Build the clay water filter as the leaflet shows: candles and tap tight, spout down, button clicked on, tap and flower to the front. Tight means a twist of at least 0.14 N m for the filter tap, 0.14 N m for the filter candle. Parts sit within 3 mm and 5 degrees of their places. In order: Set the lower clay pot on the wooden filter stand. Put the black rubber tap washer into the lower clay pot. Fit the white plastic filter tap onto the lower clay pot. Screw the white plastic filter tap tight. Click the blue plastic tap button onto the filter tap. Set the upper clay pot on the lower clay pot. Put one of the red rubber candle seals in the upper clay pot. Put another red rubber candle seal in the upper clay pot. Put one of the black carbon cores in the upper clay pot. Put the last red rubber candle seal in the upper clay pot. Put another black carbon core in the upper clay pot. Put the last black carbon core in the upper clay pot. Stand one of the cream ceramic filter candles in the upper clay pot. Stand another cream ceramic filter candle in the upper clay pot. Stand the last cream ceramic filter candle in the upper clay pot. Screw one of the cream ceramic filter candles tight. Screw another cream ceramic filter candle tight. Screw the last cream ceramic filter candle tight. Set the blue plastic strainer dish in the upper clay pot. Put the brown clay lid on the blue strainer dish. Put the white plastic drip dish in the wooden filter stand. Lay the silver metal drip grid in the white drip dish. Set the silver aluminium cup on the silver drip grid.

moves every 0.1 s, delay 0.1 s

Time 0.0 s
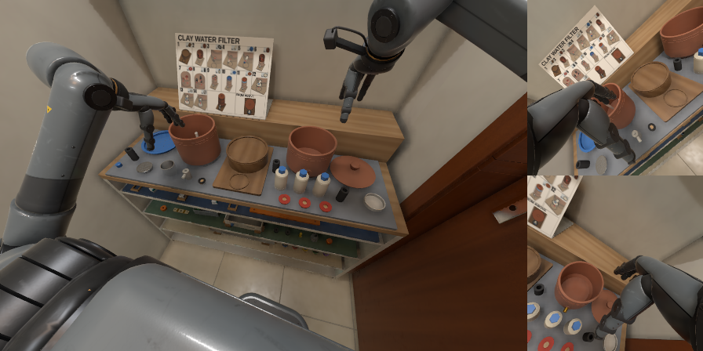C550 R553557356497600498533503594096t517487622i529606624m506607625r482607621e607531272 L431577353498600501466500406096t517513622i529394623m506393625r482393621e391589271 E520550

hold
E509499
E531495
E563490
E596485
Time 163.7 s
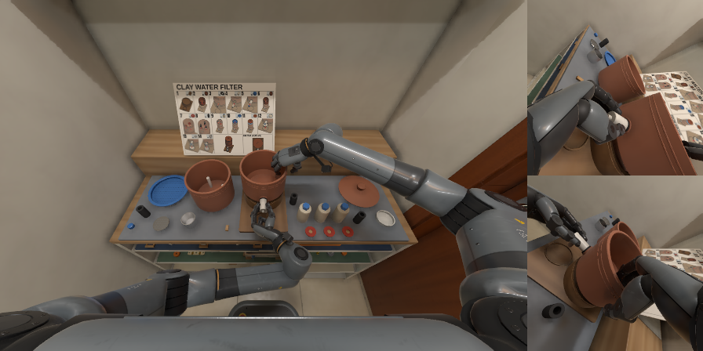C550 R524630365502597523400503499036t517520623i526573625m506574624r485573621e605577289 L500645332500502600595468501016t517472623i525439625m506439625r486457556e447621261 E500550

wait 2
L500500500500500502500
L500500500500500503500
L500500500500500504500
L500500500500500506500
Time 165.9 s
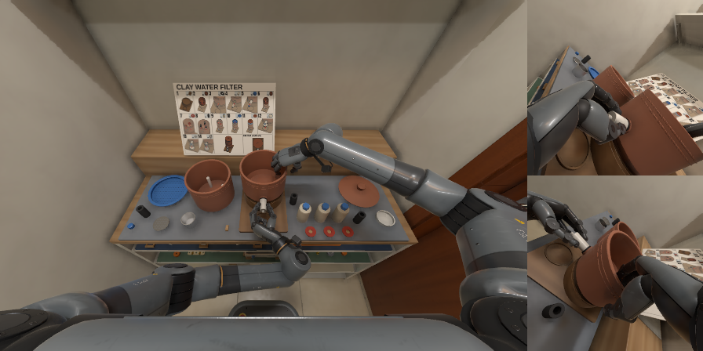C550 R524630365502597523400503499036t517520623i526573625m506574624r485573621e605577289 L500645333499502600600500501016t519471623i525439625m506439625r486457556e450619264 E500550

L500500500500500506500
L500500500500500507500
L500500500500500506500t497472489
L500500500500500505500e501501498
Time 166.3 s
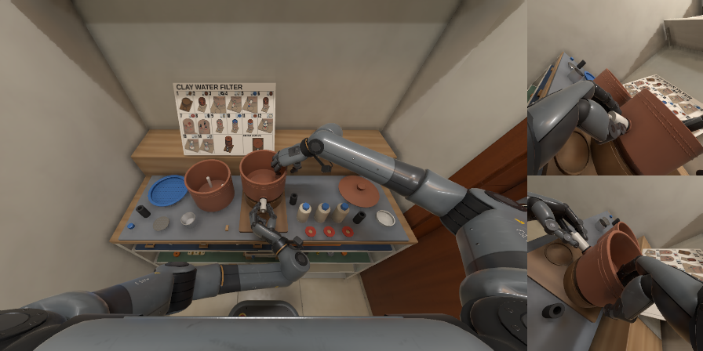C550 R524630365502597523400503499036t517520623i526573625m506574624r485573621e605577289 L501645332498502600600509501016t519471623i525439625m506439625r486457556e450619265 E500550

L500500500500500504500e501501497
L500500500500500503500e500501498
hold
hold
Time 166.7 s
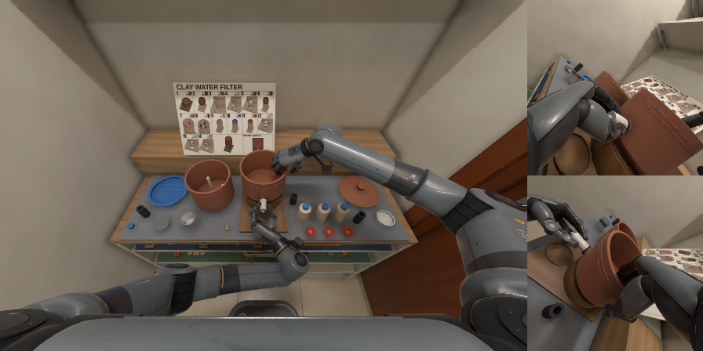C550 R524630365502597523400503499036t517520623i526573625m506574624r485573621e605577289 L501645333498502600599512501016t519471623i525439625m506439625r486457556e450619264 E500550

hold
L500500500500500502500
L500500500500500503500
L500500500500500504500
L500500500500500505500t496472489
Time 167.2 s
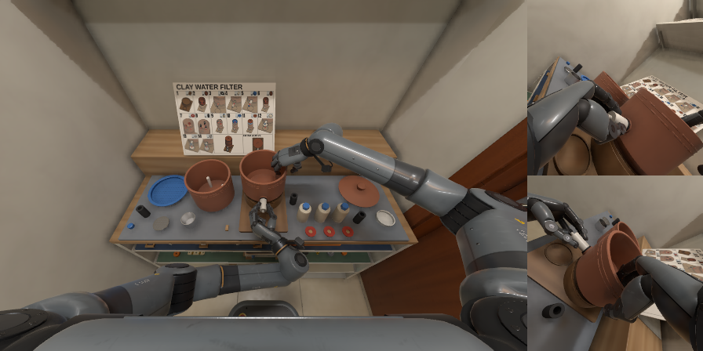C550 R524630365502597523400503499036t517520623i526573625m506574624r485573621e605577289 L501645333498502600599515502016t519471623i525439625m506439625r486457556e450619264 E500550

L500500500500501506500e501500498
L500500500500501505500e501501497
L500500500500500504500
L500500500500500504500
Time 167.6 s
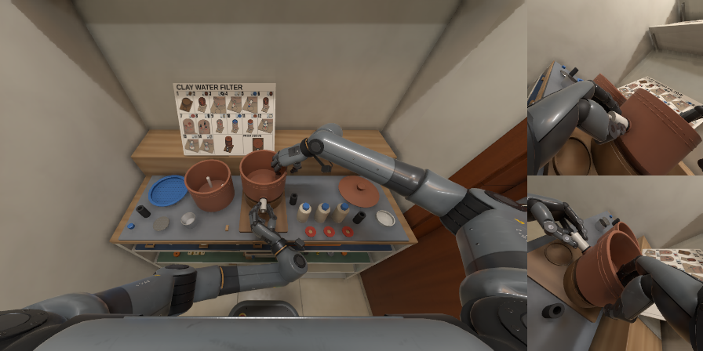C550 R524630365502597523400503499036t517520623i526573625m506574624r485573621e605577289 L501645333498502600598521501016t519471623i525439625m506439625r486457556e451620264 E500550

hold
hold
Lt495472489
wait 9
Lt494473489
hold
hold
hold
hold
Lt498476492i499513495m500513494
Lt497488497i500506498m500506498
Lt500501500i500499500m500499500
hold
Lt499501500i500499500m500498500
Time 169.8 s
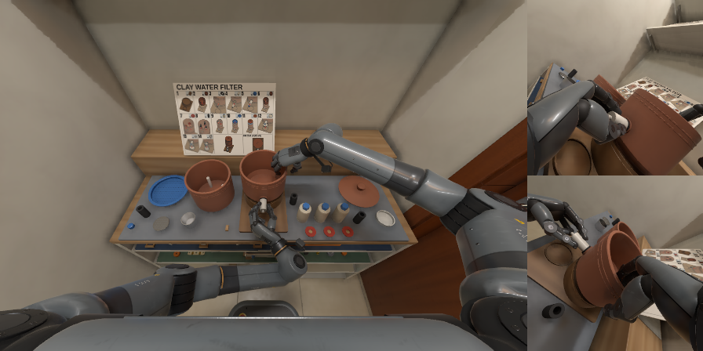C550 R524630365502597523400503499036t517520623i526573625m506574624r485573621e605577289 L501645333499502600597523501019t519473624i525438625m506438625r486457556e450619264 E500550

Lt499502500i500498500m500498500
Lt499503500i500496500m500497500
Lt499509499i501488499m500489499r500502504
Lt499513500i501485500m500485500r500501505
Li501486500m500486500r500501505
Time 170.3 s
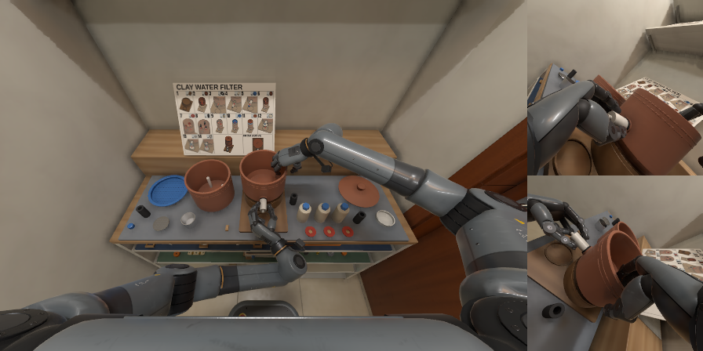C550 R524630364502597523400503499036t517520623i526573625m506574624r485573621e605577289 L501645333499502600597524501033t518479623i526430625m506430625r487458558e450619264 E500550

Lt499506500m500492500r500501506
Lr500501505
Lr500501504
Lr500501502
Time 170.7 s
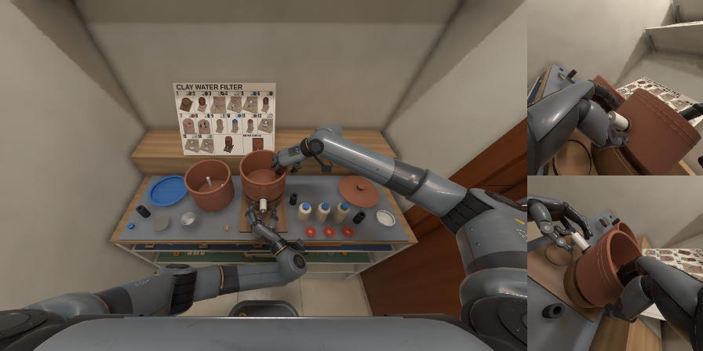C550 R524630365502597523400503499036t517520623i526573625m506574624r485573621e605577289 L501645333499502600597524501052t517487623i527419625m506419625r487459565e450619264 E500550

hold
Lr500500501
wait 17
L500500498500500499500
L500500496500500498500t500499500m500501500
L500500493501500497500i500501500
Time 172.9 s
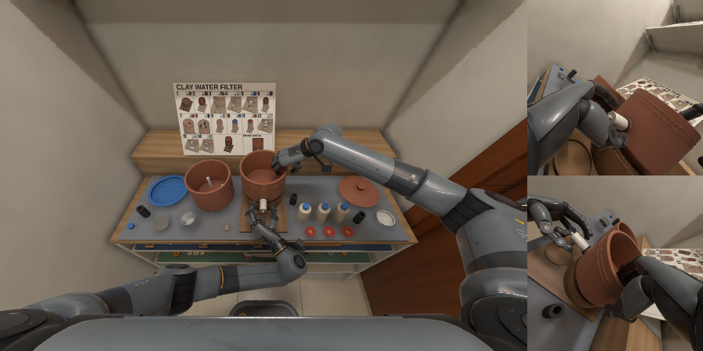C550 R524630364502597523400503499036t517520623i526573625m506574624r485573621e605577289 L501645332499502600597522501052t517488623i527419625m506419625r487460567e450620263 E500550

L500500490501500496500i500500499e499504490
L500500487500500494500t500495500i500502500m500502500r500500499e498506486
L499499485499500492500t500498500r500501500e496505485
L498499485499499488500t500497500i500502500r500500499e496506482
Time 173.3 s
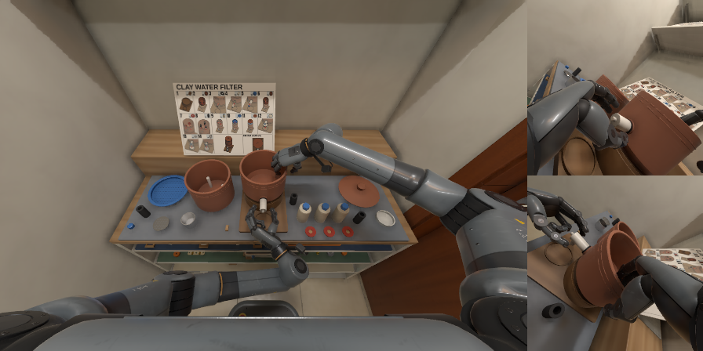C550 R524630364502597523400503499036t517520623i526573625m506574624r485573621e605577289 L501645327499502600599515501048t517485623i527420624m506420625r487460566e449621258 E500550

L496500487499499484500t500501500i500501500r500500501e495506478
L494500489499499478500
L492500491498498473500
L490499493497498469500
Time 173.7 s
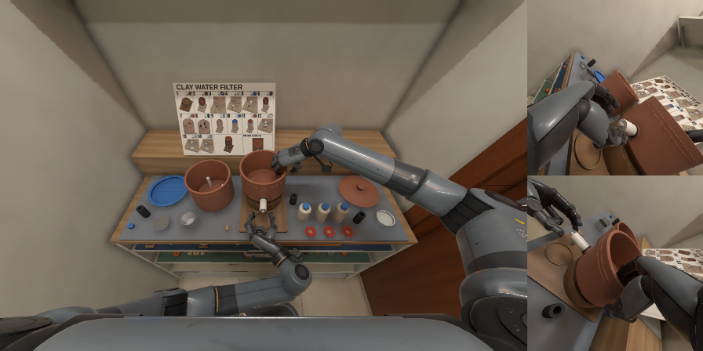C550 R524630365502597523400503499036t517520623i526573625m506574624r485573621e604577289 L498645322498505600599486502047t517485623i526421625m506421625r487460567e446624249 E500550

L488499494496498467500
L487499495496498466500
L486500496497497466500
L484500498497496466500
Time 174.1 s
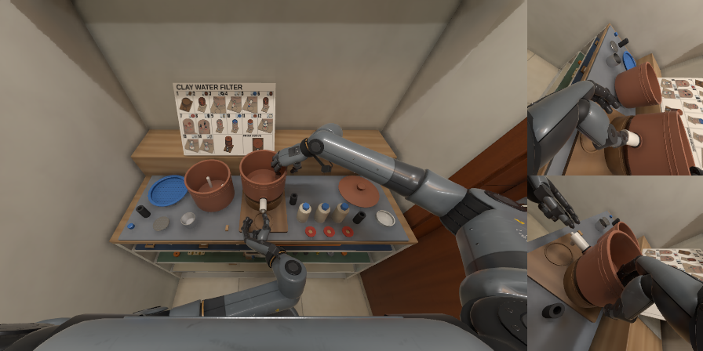C550 R524630365502597523400503499036t517520623i526573625m506574624r485573621e605577289 L493645319499510599579439507047t517485623i526421625m506421625r487460567e437625239 E500550

L482500499497495466500
L481501499497495466500
L480501499496495466500
L479501499496495467500
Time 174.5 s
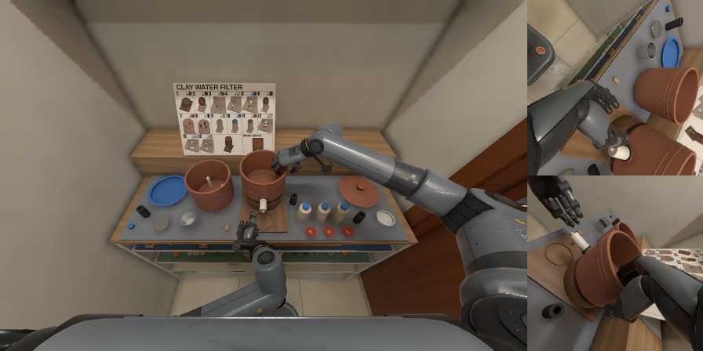C550 R524630364502597523400503499036t517520623i526573625m506574624r485573621e604577289 L484646319499515599536408515047t517485623i526421625m506421625r487460567e426622228 E500550

L479500500496494467500
L477500500495493467500e478486471
L476500500494492468500
L474499501493490469500
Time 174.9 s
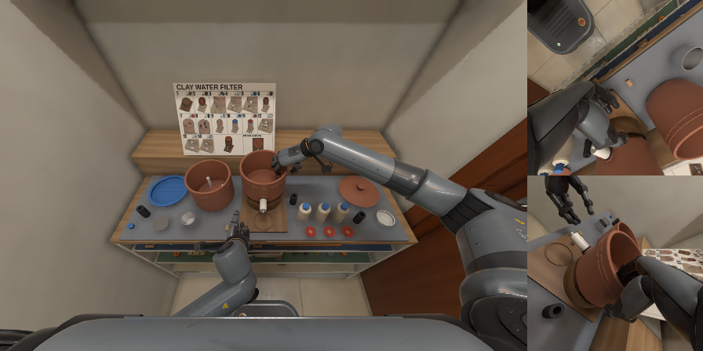C550 R524630364502597523400503499036t517520623i526573625m506574624r485573621e605577289 L475647319498523597484404522047t517485623i526421625m506421625r487460567e416616215 E500550

L472499502492488469500
L470499501491487470500
L470498501490487470500
L471498501490487470500
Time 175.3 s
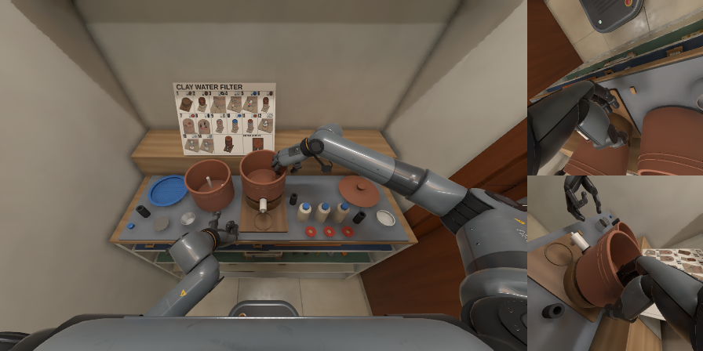C550 R524630365502597523400503499036t517520623i526573625m506574624r485573621e605577289 L462647319494536593437426525047t517485623i526421625m506421625r487460567e407607207 E500550

L471499502490487470500t500499500m500501500
L469499502489486471500i500501500
L468498502489484472500t500498500i500502500m500501500
L467498502489482473500t500496500m500502500r500500499
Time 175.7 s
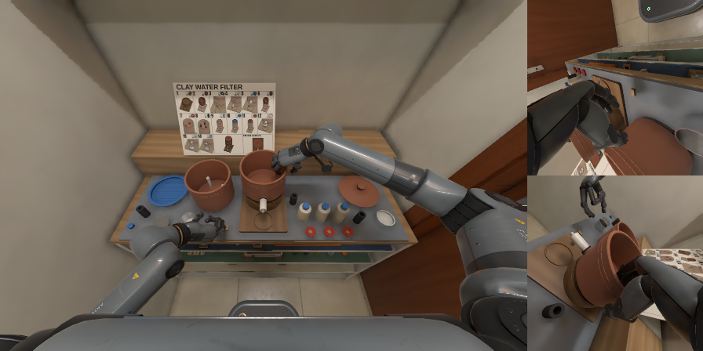C550 R524630365502597523400503499036t517520623i526573625m506574624r485573621e605577289 L449647319496553585408466516046t517485623i526422625m506422625r487460567e398597203 E500550

L468498502490481476500t500499500i500501500m500501500e495488491
L480499501493488486500e500495494
L494500500
Lr500500501
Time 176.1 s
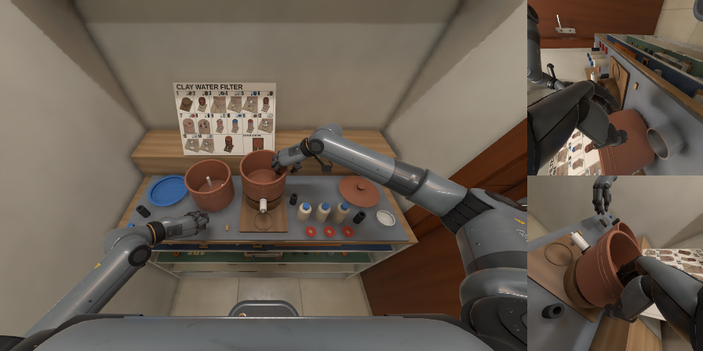C550 R524630365502597523400503499036t517520623i526573625m506574624r485573621e605577289 L439647319495564577400494498043t517483623i526423625m506423625r487460566e396594201 E500550

hold
hold
hold
L485499501495490491500t500498500i500501500m500501500r500500499
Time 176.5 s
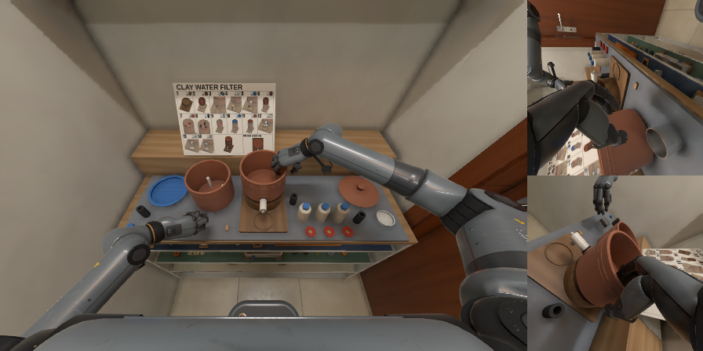C550 R524630365502597523400503499036t517520623i526573625m506574624r485573621e605577289 L438647319495564577400494498044t517483623i526423625m506423625r487460567e396594201 E500550

L469498503489479481500t500494500i500503500m500503500r500500498
L463497503487476478500t500499500i500501500m500501500r500500499
L462497503487476479500t500494499i500503499m500503499r500500499
L462498503487475480500t500499500i500502500m500502500r500500501e510508495
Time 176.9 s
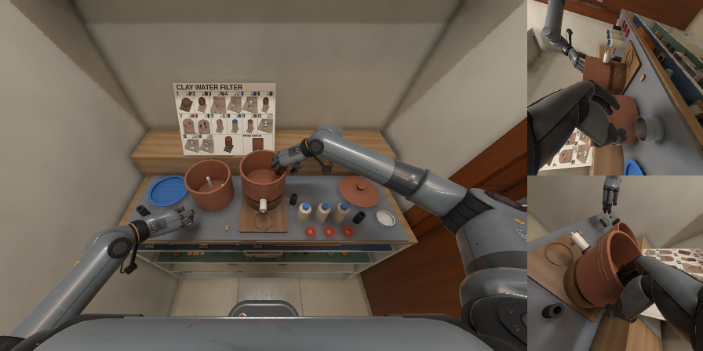C550 R524630365502597523400503499036t517520623i526573625m506574624r485573621e605577289 L424646320493578562409520464038t517480623i526425624m506425624r487460566e398594198 E500550

L462498503487474481500t500497500m500502500
L461498504488473483500t500501501
L460499504488472485500t500498500i500501500m500502500
L459500504488471488500t500501500m500501500
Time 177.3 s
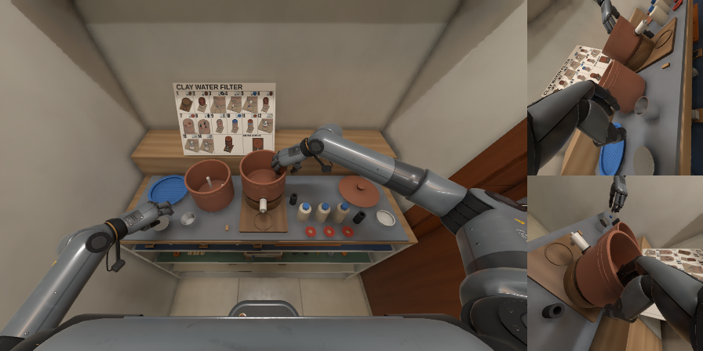C550 R524630365502597523400503499036t517520623i526573625m506574624r485573621e605577289 L407645321495590543440531427034t517478624i526427625m506428624r487460567e402598198 E500550

L459501504487470490500
L459501504487469491500m500499500e515521513
L460502504488470492500
L462504504489472493500
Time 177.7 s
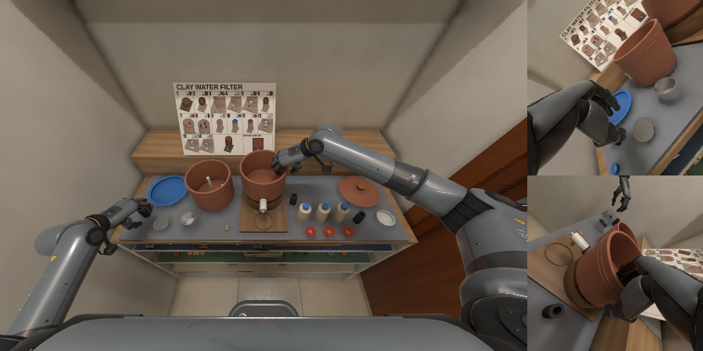C550 R524630365502597523400503499036t517520623i526573625m506574624r485573621e605577289 L389646322495597522484521404035t517479623i526427624m506428624r487460567e408606203 E500550

L463506505489475495500
L466510505490479496500
L469513505492483498500
L474516505494486500500
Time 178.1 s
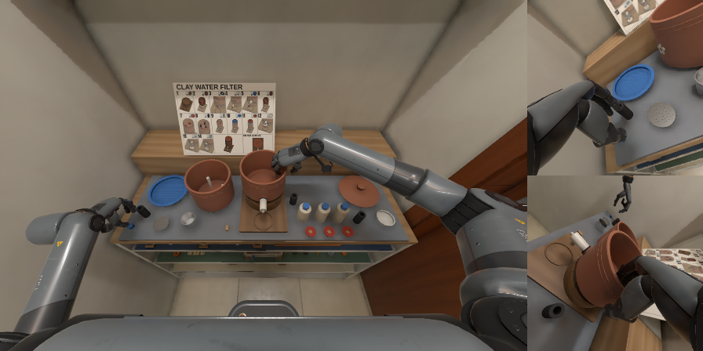C550 R524630364502597523400503499036t517520623i526573625m506574624r485573621e605577289 L374650323498600506518506402035t517479623i526427624m506427624r487460567e408610213 E500550

L478518505495489500500
L484519504496493500500
L489520502498495501500
L493520501499497501500
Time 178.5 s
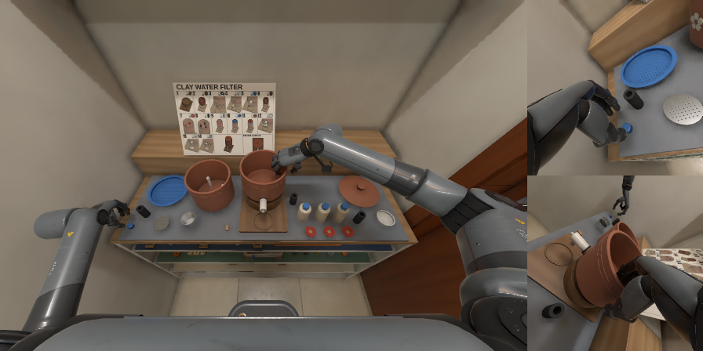C550 R524630364502597523400503499036t517520623i526573625m506574624r485573621e605577289 L366659325499600500531500405035t517479623i526427624m506427624r487460567e408612219 E500550

L497519501
L499517500
L500514500
L501511500
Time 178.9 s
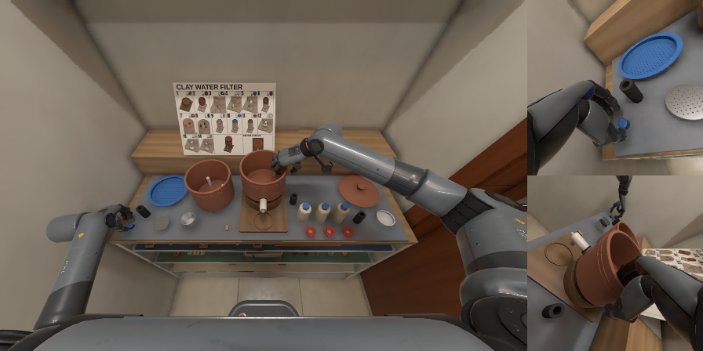C550 R524630365502597523400503499036t517520623i526573625m506574624r485573621e605577289 L365667325498600500531500405035t517479623i526427624m506427624r487460567e409613221 E500550

L501509500
L500508500
L499506500
L500503500
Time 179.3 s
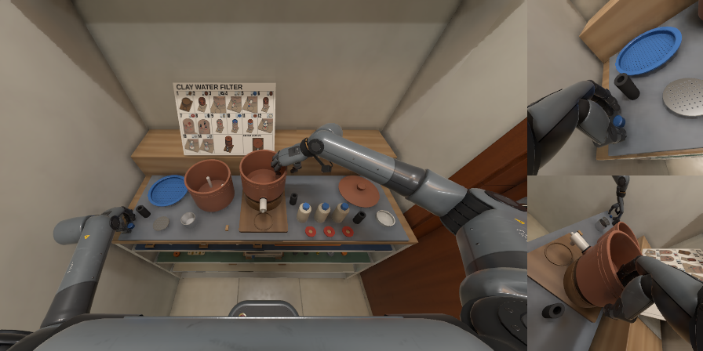C550 R524630365502597523400503499036t517520623i526573625m506574624r485573621e605577289 L365670325498600500531500405035t517479623i526427624m506427624r487460567e410614222 E500550

L500502500
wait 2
Lt500498500i500502500m500503500
Lt500496500i500504500m500505500
Li500504500
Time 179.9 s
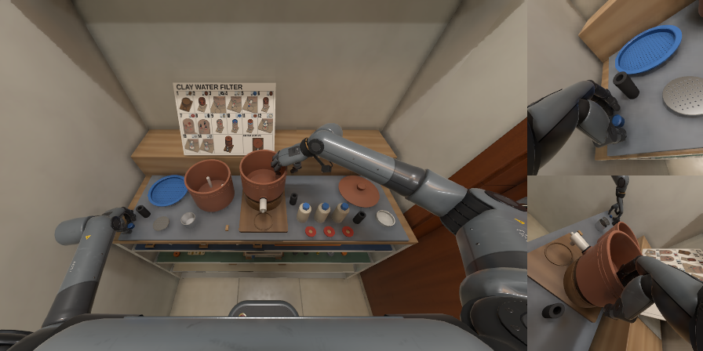C550 R524630365502597523400503499036t517520623i526573625m506574624r485573621e605577289 L365671325498600500531500405033t517478623i526428624m506429624r487460567e410614222 E500550

Lt500496500i500504500m500505500
Lt500496500i500504500m500505500
Li500504500m500505500
Lt500496500i500504500m500505500
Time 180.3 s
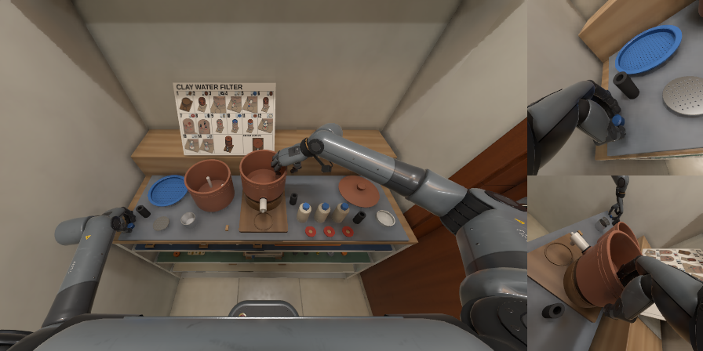C550 R524630365502597523400503499036t517520623i526573625m506574624r485573621e605577289 L365671325498600500531500405023t517474623i525434624m506435625r487460567e410614222 E500550

Lt500496500i500504500m500505500
Lt500496500i500504500m500505500
Lt500498500i500505500m500505500
Li500501500m500501500
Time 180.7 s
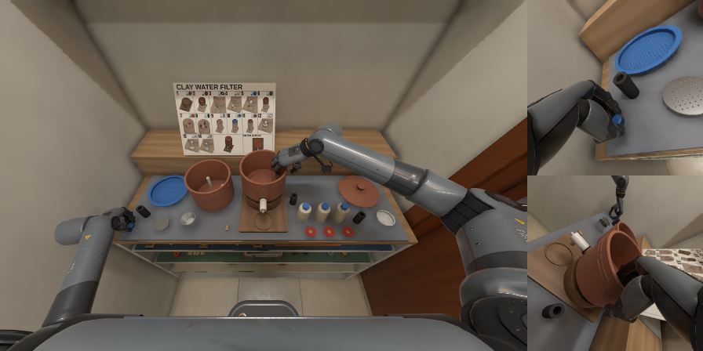C550 R524630365502597523400503499036t517520623i526573625m506574624r485573621e605577289 L365671325498600500531500405016t517472624i525438625m506440625r487460567e410614222 E500550

Lt501494498i500501499m500502498r500500499
Lt501490498i500502499m500503498r500500497
Lt501490498i500503499m500504498
Li500504499m500505498r500500497
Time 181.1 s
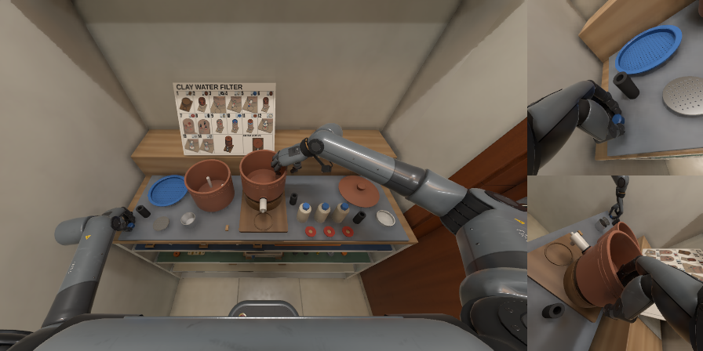C550 R524630365502597523400503499036t517520623i526573625m506574624r485573621e605577289 L365671325498600500531500405014t517470623i525438624m506440625r487460565e410614222 E500550

Lm500506498r500500497
Lt500492498i500505499r500500497
Lr500500497
hold
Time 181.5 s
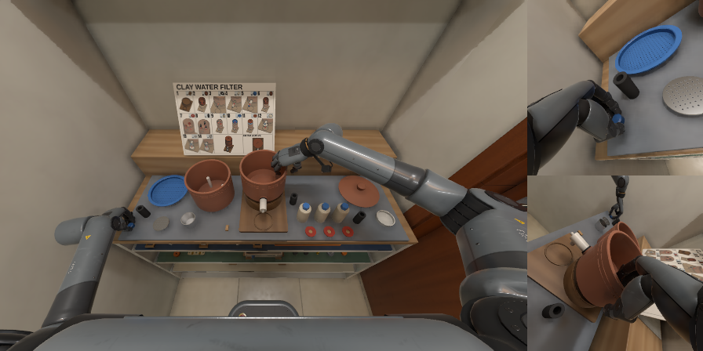C550 R524630365502597523400503499036t517520623i526573625m506574624r485573621e605577289 L365671325498600500531500405013t517469624i525439624m506441625r487460561e410614222 E500550

Li500504499r500499497
hold
hold
L500498500r500499498
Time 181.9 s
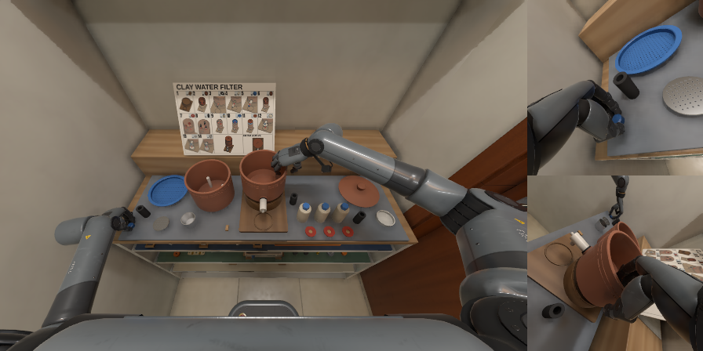C550 R524630365502597523400503499036t517520623i526573625m506574624r485573621e605577289 L365671325498600500531500405013t517469624i525439625m506441625r487459558e410614222 E500550

L500496500
L500492500
L500488499
L501484499501501501500
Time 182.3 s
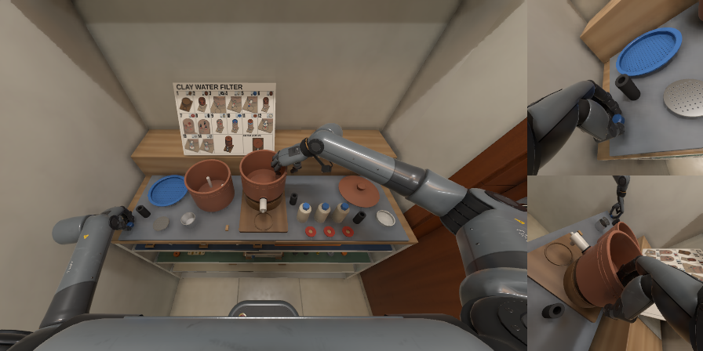C550 R524630364502597523400503499036t517520623i526573625m506574624r485573621e605577289 L365667325498600500531500405013t517469624i525439625m506441625r487458556e409614221 E500550

L502482498502503502500
L503480497504505503500
L505480497507507504500
L507481496509509505500
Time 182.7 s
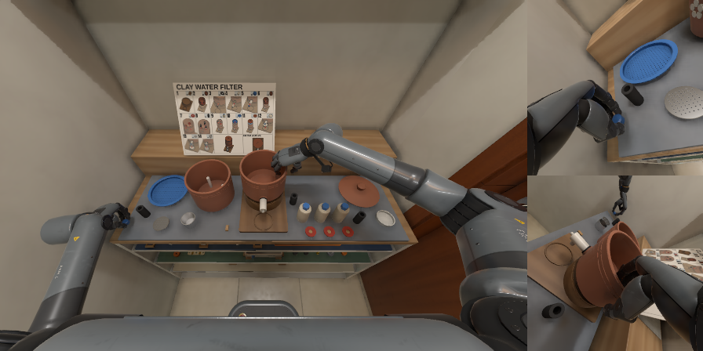C550 R524630364502597523400503499036t517520623i526573625m506574624r485573621e605577289 L366659324493600507524508403013t517469624i525439625m506441625r487458556e409612215 E500550

L509483495510511506500
L511488495510511507500
L511493496510511507500
L512496497510511506500
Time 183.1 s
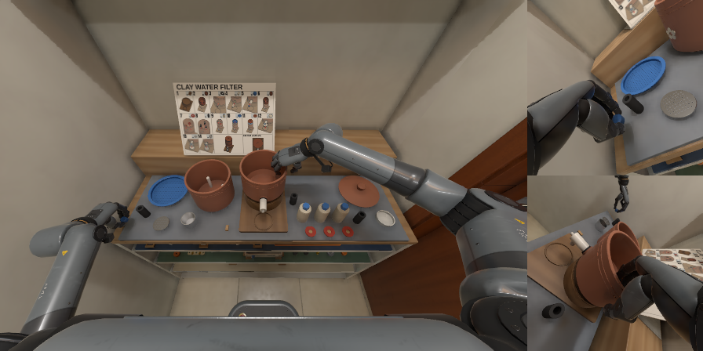C550 R524630365502597523400503499036t517520623i526573625m506574624r485573621e605577289 L371653323485596523506524403013t517469624i525439625m506441625r487458556e410609206 E500550

L512496497510511506500
L511495497510511507500
L511495497510512507500
L512496497511512506500
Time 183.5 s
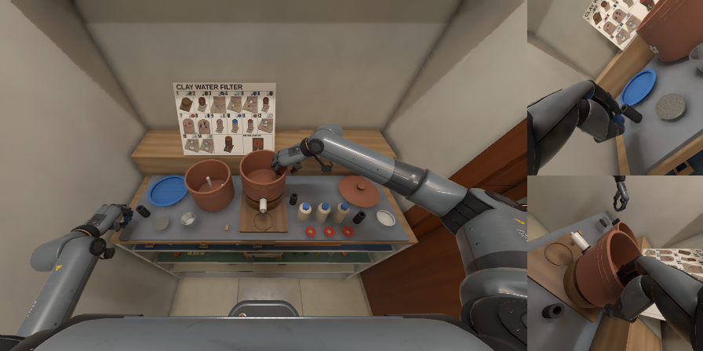C550 R524630365502597523400503499036t517520623i526573625m506574624r485573621e605577289 L376651322481589541486538409013t517469624i525439625m506441625r487458556e407603198 E500550

L511496497511511506500
L511496498510511506500
L511496498510511506500
L511497497509510507500t499492498r500499500e452434520
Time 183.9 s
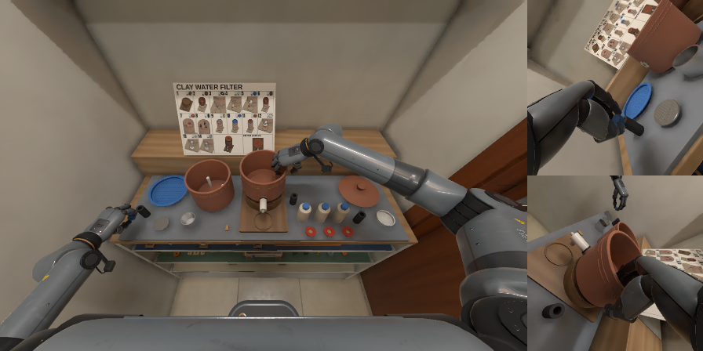C550 R524630365502597523400503499036t517520623i526573625m506574624r485573621e605577289 L381649321481579558467550420013t517469624i525439625m506441625r487458556e391583196 E500550

L510497496509510507500e467451524
L511495497510512506500e479468522
L512495497511512506500e488482518
L511496497510511506500e493491513
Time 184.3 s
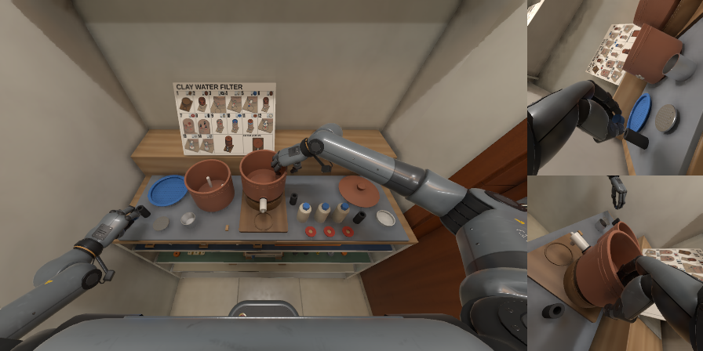C550 R524630365502597523400503499036t517520623i526573625m506574624r485573621e605577288 L385647320483568571449556435013t516469624i525439625m506441625r486457556e381568205 E500550

L509497498508509505500e495496510
L506497499505506503500
L503498500503504502500
L502499500502502501500
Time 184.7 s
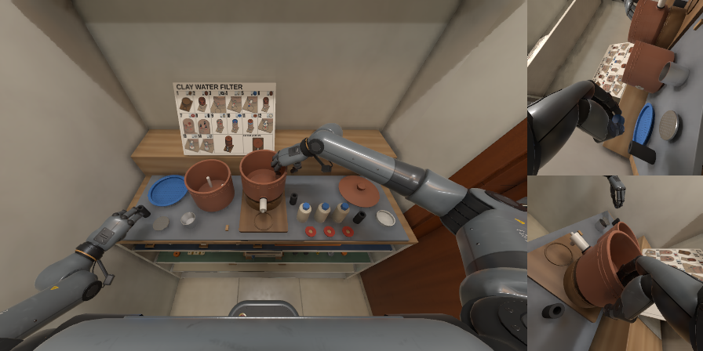C550 R524630364502597523400503499036t517520623i526573625m506574624r485573621e605577289 L388646319487561578440558445013t516469624i525439625m506441625r486457556e380566208 E500550

hold
hold
L504500500501501501500
L509500499502501501500
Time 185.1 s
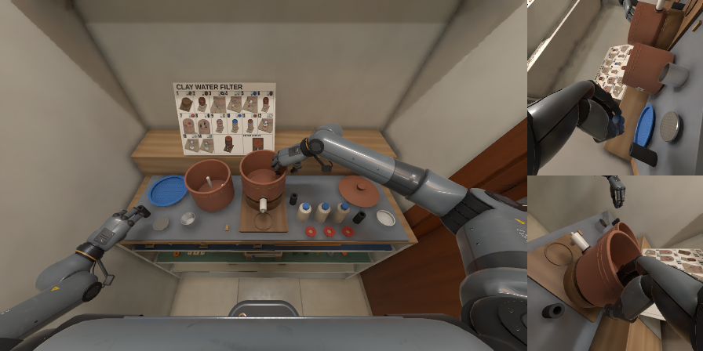C550 R524630365502597523400503499036t517520623i526573625m506574624r485573621e605577289 L389646320487559580439558447013t516469624i525439625m506441625r486457556e380566208 E500550

L517500498504501502500
L525500498505502504500
L533501497507503505500
L540502496508504505500
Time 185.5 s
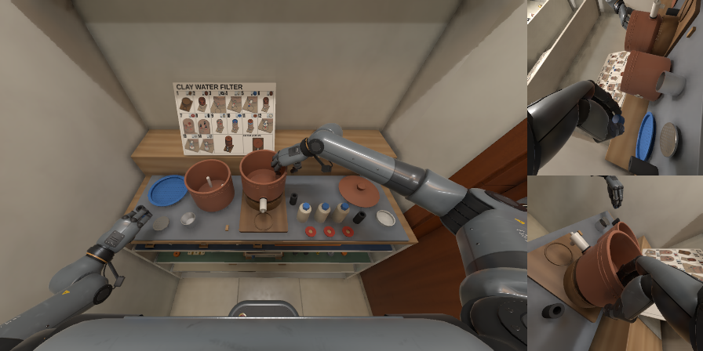C550 R524630365502597523400503499036t517520623i526573625m506574624r485573621e605577289 L400646319487552584434559453013t516469624i525439625m506441625r486457556e383572204 E500550

L543501496509504506500e511519492
L544500496509504506500e511519493
L544500497509504506500e512521494
L544502497509504506500t501491498e513522496
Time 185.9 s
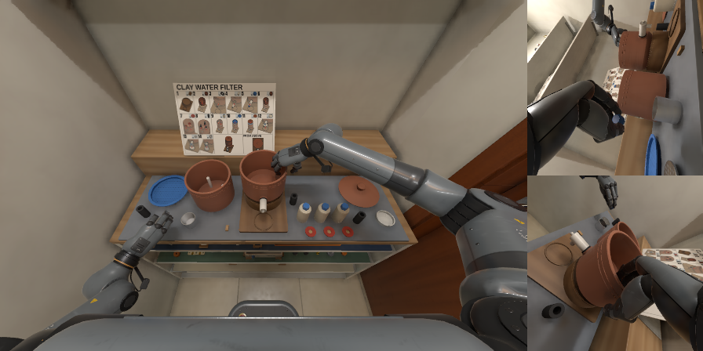C550 R524630364502597523400503499036t517520623i526573625m506574624r485573621e605577289 L419646318487539591426557465013t516469624i525439625m506441625r486457556e388581200 E500550

L544502496509504506500e513521499
L544502497509504506500
L544502498508504505500
L544501498507504505500
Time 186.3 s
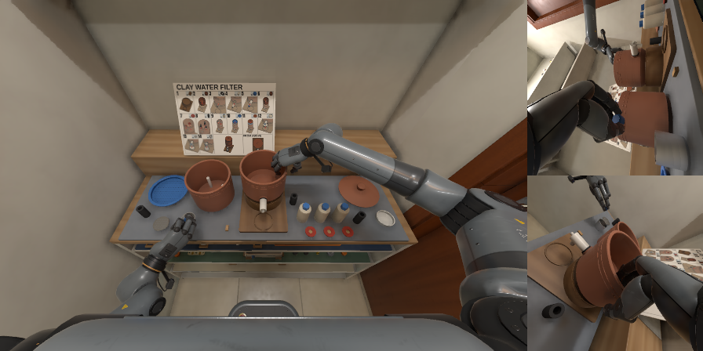C550 R524630365502597523400503499036t517520623i526573625m506574624r485573621e605577289 L439647317489525596419554477013t516469624i525439625m506441625r486457556e395592200 E500550

L544501498507504505500
L544502499507504504500
L544502499506503504500e515520506
L544501499506503504500
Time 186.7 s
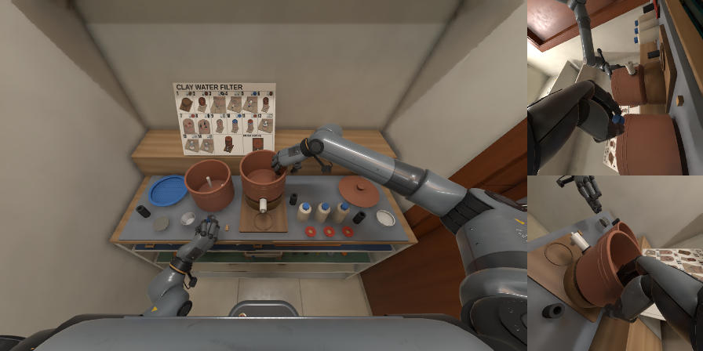C550 R524630365502597523400503499036t517520623i526573625m506574624r485573621e605577289 L459647317492514599414550486013t516469624i525439625m506441625r486457556e403601201 E500550

L544500500506503504500
L543501500506503504500
L543502500505503504500
L542501500505503503500
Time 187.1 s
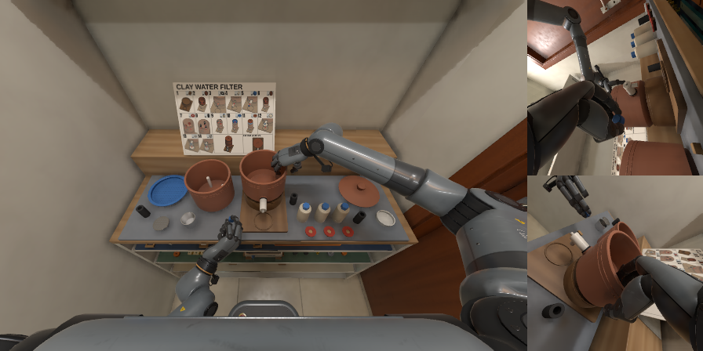C550 R524630365502597523400503499036t517520623i526573625m506574624r485573621e605577289 L478647317495504600411545494013t516469624i525439625m506441625r486457556e412609204 E500550

L539501500505503503500
L535501500503502503500e517512509
L530501501502501502500
L526501503
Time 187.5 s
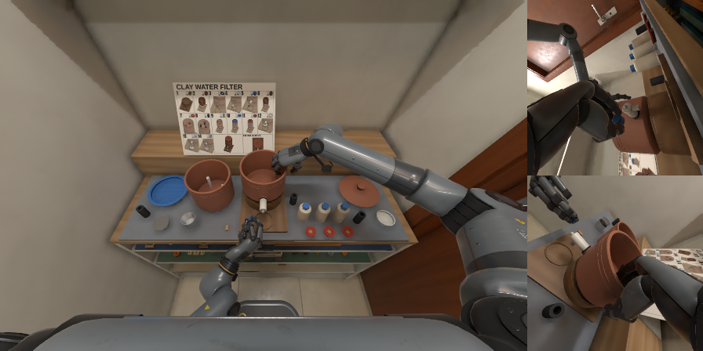C550 R524630365502597523400503499036t517520623i526573625m506574624r485573621e605577289 L494647318498498600409542499013t516469624i525439625m506441625r486457556e421615207 E500550

L520501504501501500500
L514500504
L508500505
L505500505
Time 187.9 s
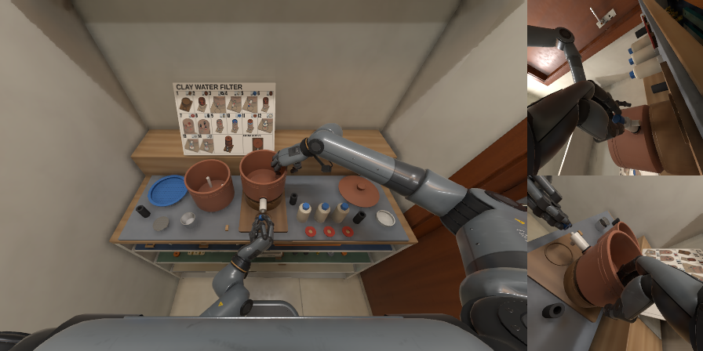C550 R524630364502597523400503499036t517520623i526573625m506574624r485573621e605577289 L501647320498497600409542500013t516469624i525439625m506441625r486457556e426618209 E500550

L502500504
L500500503
L500500502
L500500502
